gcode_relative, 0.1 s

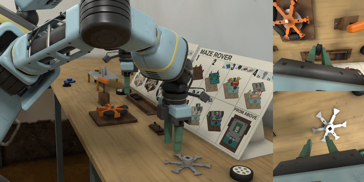R 487 -355 50, 0 0 -100, 0 -100 0, 46. L 518 119 83, 1 0 -100, 30 95 0, 20. Base. Camera 75 -1125 430, 35 90 -26, 93 -36 2

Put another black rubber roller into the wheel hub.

T2 G91 G1 X-15.5 Y-10.1 Z-1.2 A0.0 B-0.1 C-2.5 S14.5
